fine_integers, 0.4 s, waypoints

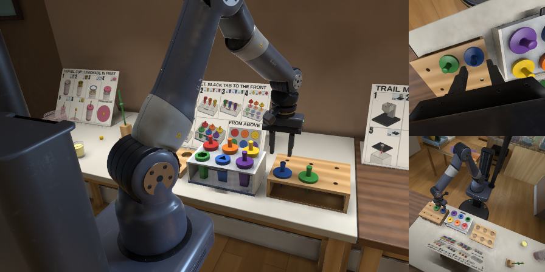R 470 -195 156, 0 1 -100, 0 100 1, 42. Base. Camera -326 -326 596, 81 39 -43, 41 -91 -6
46967,-19532,15630,52,-31415,-86,4195,0,0,0

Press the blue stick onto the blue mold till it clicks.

47069,-20136,14026,43,-31443,11,4195,-2,0,-2
